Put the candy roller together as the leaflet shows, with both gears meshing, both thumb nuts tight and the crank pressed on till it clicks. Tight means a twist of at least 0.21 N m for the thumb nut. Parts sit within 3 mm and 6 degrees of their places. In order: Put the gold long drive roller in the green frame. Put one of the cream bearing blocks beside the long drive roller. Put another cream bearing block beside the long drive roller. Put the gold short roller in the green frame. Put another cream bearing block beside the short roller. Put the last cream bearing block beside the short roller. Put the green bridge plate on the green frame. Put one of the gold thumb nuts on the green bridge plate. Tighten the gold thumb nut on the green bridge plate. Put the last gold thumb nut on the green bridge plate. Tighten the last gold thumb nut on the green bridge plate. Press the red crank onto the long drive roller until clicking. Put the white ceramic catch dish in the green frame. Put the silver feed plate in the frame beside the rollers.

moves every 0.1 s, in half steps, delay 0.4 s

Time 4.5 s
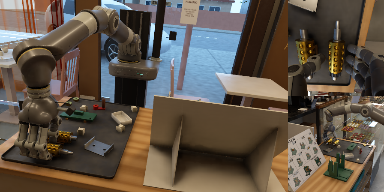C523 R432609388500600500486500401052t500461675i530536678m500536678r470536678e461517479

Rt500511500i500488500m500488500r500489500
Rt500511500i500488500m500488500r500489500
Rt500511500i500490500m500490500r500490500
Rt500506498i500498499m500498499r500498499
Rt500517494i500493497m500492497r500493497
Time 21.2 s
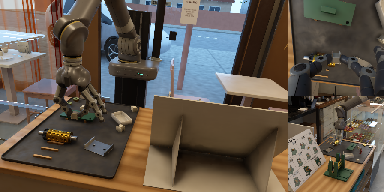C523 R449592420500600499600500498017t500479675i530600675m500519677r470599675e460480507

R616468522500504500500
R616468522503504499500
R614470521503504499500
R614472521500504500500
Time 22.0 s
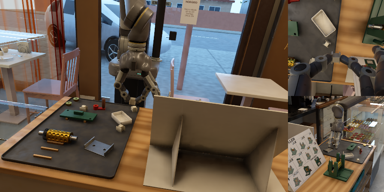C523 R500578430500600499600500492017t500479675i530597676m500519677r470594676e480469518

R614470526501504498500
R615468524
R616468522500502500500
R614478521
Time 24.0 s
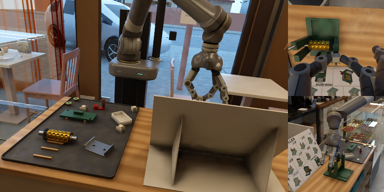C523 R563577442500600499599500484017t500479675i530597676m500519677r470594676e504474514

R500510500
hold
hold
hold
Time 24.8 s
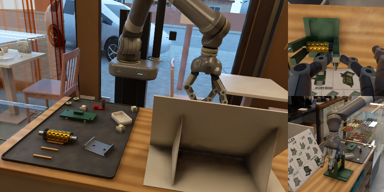C523 R564581442500600499599500483017t500479675i530597676m500519677r470594676e504475513

R500540500
R500532500
R500518500i500499500
hold
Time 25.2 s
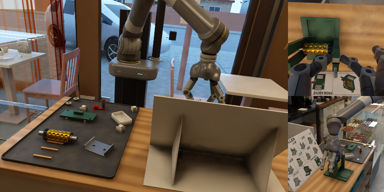C523 R564587442500600500599500483017t500479675i530597676m500519677r470594676e505476511

hold
Rt500511497m500482493
Rt500504499m500494498
R500498500t500499500m500501500
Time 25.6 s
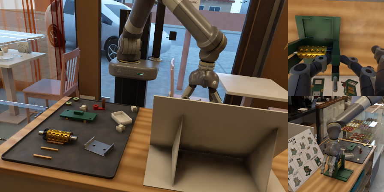C523 R564593442500600500599500483017t500478675i530595676m500519677r470594676e506478509

R500494500t500498500m500502500
R500482500t500497500m500503500
R500466500t500496500m500503500
R497436501500504500500t500494500i500514493m500506500r500514493
R489412500502510501500t500496500i500517491r500517491
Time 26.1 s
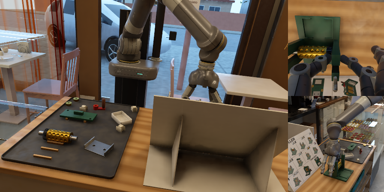C523 R564593442500600499599500483019t500477676i530595676m500520678r470594676e506478509

R460412492502530501500i500517490r500517490
R426434485502552501500i500516489r500516489
R404476481501568498500i500513490r500513490
R394516482500576500500i500510492r500510492
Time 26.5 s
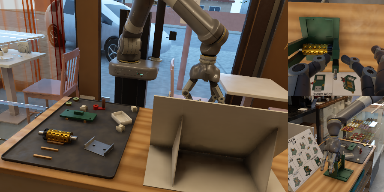C523 R564587442500600499599500483026t500474676i530595676m500523678r470595676e505476512

R396534482502580501500
R404536483502582501500
R406534484502582501500r500502499
R408534485500580500500
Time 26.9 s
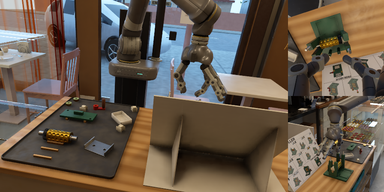C523 R550571440501600499586499448033t500471676i530619661m500527678r470619662e499470519

R408534485500580500500
R404534483500580500500
R398536481499578502500
R394540480499574502500
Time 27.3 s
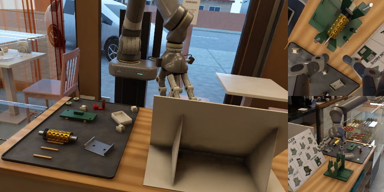C523 R527579436500600500538500408033t500471676i530624657m500527678r470624657e495469519

R404546483500564500500e492514476
R417552488500550500500
R450548492499528502500
R479538499
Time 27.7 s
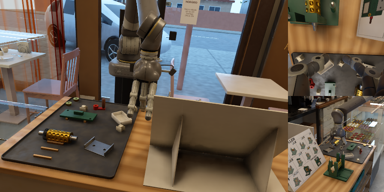C523 R506587432500600500477500403033t500471676i530624657m500527678r470625657e491470517

R496520500
hold
hold
hold
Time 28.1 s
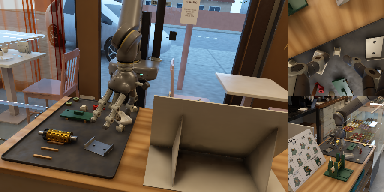C523 R488597429501600501442501418033t500471676i530624657m500527678r470625657e489474511

R499508502498502499500
R497520501498504499500
R497532501500504500500
R497540501500504500500
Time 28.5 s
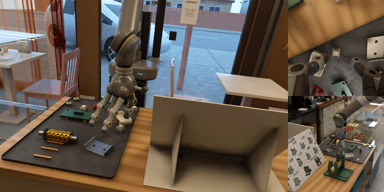C523 R488600429500600500442500418033t500471676i530624657m500527678r470625657e489474510

R499536502
R500524500
R500510500
hold
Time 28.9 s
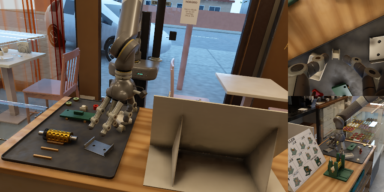C523 R487605429500600500440500420033t500471676i530624657m500527678r470625657e490476508

hold
R500500500
Rt500504500m500496500
Rt500505500m500495500
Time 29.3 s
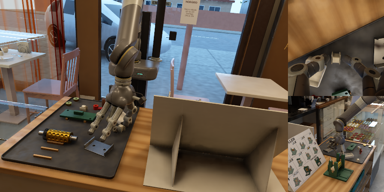C523 R487610429500600500440500420033t500471676i530624657m500527678r470625657e490478505

Rt500505500
Rt500505500m500495500
Rt500505500m500495500
Rt500504499i500499501m500495499r500499501
Rt500513495i500496503m500481492r500496504
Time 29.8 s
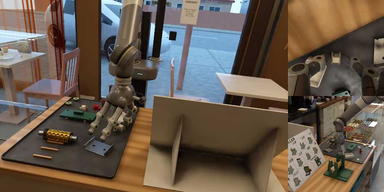C523 R487610429500600500440500420028t500473676i530624657m500525678r470625657e490478506

Rt500521491i500493506m500468485r500493506
Rt500519492i500493506m500470486r500491507
Ri500492506m500471487r500490507
R500496500i500492506m500473488r500494505
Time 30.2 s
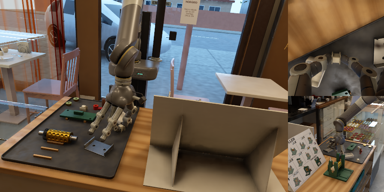C523 R487610429500600499440500420020t500478676i530624658m500521678r470625657e490478506

R499484502t500517493i500492506m500474488r500498502
R501468503500502500500i500492505m500474489
R511444504500510500500t500516494i500492505m500475489r500499500
R525420507500522500500i500495503
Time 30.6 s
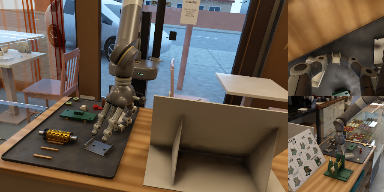C523 R487610429500600500440500420017t500479675i530615665m500519677r470609669e490478506

R551416519500538500500i500495503r500501499
R573424527502552501500
R585430530502562501500
R589432529502568501500
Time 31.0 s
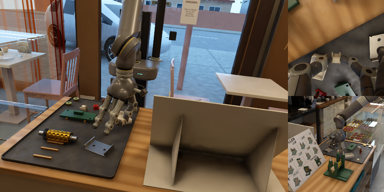C523 R489600430500600499435500424017t500479675i530605671m500519677r470606672e490475510

R589432531503568499500
R589434531500564500500
R588434533500558500500
R586442532502548501500
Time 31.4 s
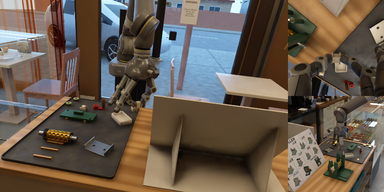C523 R505583435500600499410500457017t500479675i530602674m500519677r470603673e496468522

R569486526503532499500
R549534518503516499500
R524548509
R507536503500500500500
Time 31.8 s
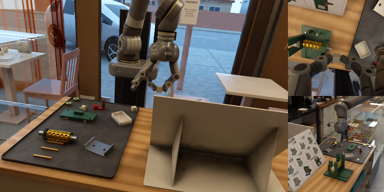C523 R524568443500600499400500503017t500479675i530601674m500519677r470603673e501464532

R500518500
R498506499
hold
hold
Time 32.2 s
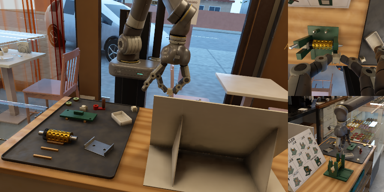C523 R534574446499600500401499515017t500479675i530601674m500519677r470603673e505465532

R499500502
R499504502
R501508503501502498500
R501510503
R502510501
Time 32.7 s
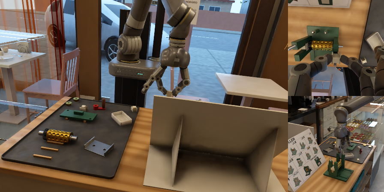C523 R533575446500600500401500515017t500479675i530601674m500519677r470603673e506465531

R500510500
R500510500
R498510499
R499512502
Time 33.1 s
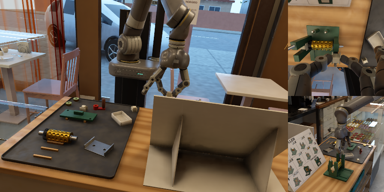C523 R534577446500600500401500515017t500479675i530601674m500519677r470603673e506465531

R499512502
hold
hold
R500512500
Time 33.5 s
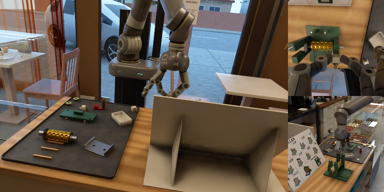C523 R534579446500600500401500515017t500479675i530601674m500519677r470603673e506466530

R502528501
R502540501
R499544502
R499540502
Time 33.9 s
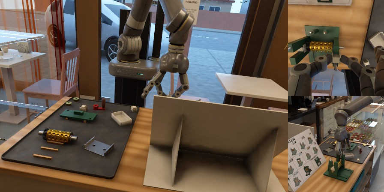C523 R534581446500600500401500515017t500479675i530601674m500519677r470603673e507466530

R500530500
R499518502
hold
hold
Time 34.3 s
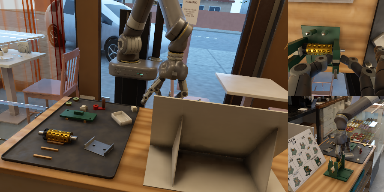C523 R534589446500600500401500515017t500479675i530601674m500519677r470603673e509468527

hold
Rt500512496i500499500m500481493r500504498
R500498500500502500500t500504499m500493498r500501499
Rt500499500i500501500m500501500r500500499
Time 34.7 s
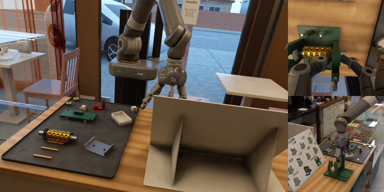C523 R534593446500600500401500515017t500479675i530601674m500519677r470603673e510469525

R500496500500500500500t500498500m500502500r500499501
R500486500t500497500m500503500
R500472500t500496500i500499500m500503500r500501500
R499448502t500494500i500508494m500505500r500510494
R499432502i500515490r500510493
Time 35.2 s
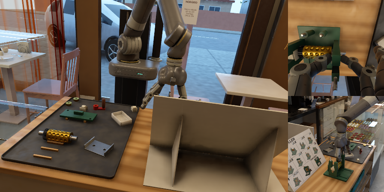C523 R534593446500600500401500516019t500478676i530601674m500520678r470603673e510469525

R500440500i500518487r500515489
R499462497i500514490
R499484497i500509492r500508494
Rr500505496
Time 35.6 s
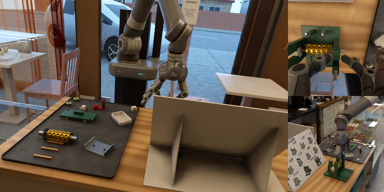C523 R534586446500600500401500516027t500474676i530602673m500524678r470606672e508467528

Ri500503497r500505495
Rr500505495
Rt500499500m500501500
Rt500491504i500496504m500510503r500499500
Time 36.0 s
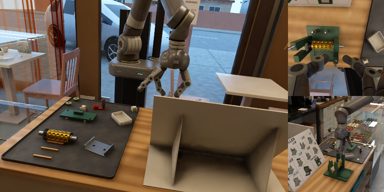C523 R534577446500600500401500516033t500471676i530621660m500527678r470619662e506465531

Rt500470507i500485512m500528506r500494505
Rt500450504i500474518m500549503r500483511
Rt500447497i500474516m500550497r500476513
Rt500462493i500480510m500532495
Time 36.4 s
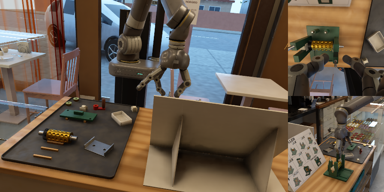C523 R534577446500600500401500516034t500470676i530624657m500527678r470620661e506465531

Rm500518495r500488505
Rt500490497
Rt500496499
R500496500t500502499i500495500m500497499r500495500
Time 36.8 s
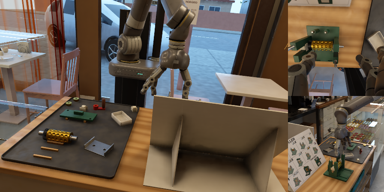C523 R534577446500600500401500516121t500428682i530602673m500572683r470603673e506465531

R496484499500496500500t500512500i500487501m500488500r500487501
R487472495500492500500i500488500m500488500r500488500
R455480483500482500500t500509499i500489500m500489500r500489500
R419496470500472500500t500507499i500490500m500489500r500490500
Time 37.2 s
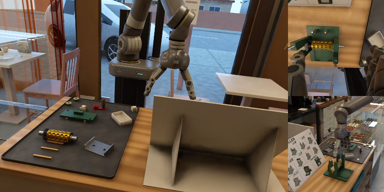C523 R534577446500600500401500516152t500407676i530591678m500590678r470591678e506465531

R398514460500462500500t500507499i500489500m500489500r500489500
R391528455500454500500t500506500i500489500m500489500r500489500
R391534455500446500500t500507500i500489500m500489500r500489500
R392534458500442500500t500508500i500489500m500489500r500489500
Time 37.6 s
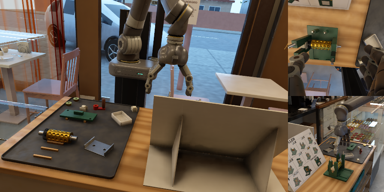C523 R529573445500600500400500508134t500419677i530577678m500576678r470577678e504464532

R389534459498440499500t500509500i500489500m500489500r500489500
R389534459498440499500t500509500i500489500m500488500r500489500
R388532456499438502500t500510500i500489500m500488500r500489500
R389532454499438502500t500510500i500488500m500488500r500488500
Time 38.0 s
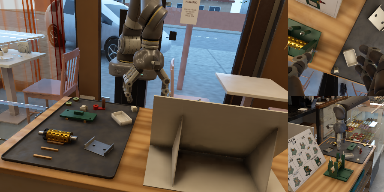C523 R506578435500600500404501473113t500426676i530564678m500563678r470564678e498467524

R392534458498440499500t500511500i500488500m500488500r500488500
R394534458498444499500t500511500i500489500m500495500r500490500
R390534457497448501500t500510500i500495500m500495500r500495500
R390534457497452501500t500511500i500497500r500496500
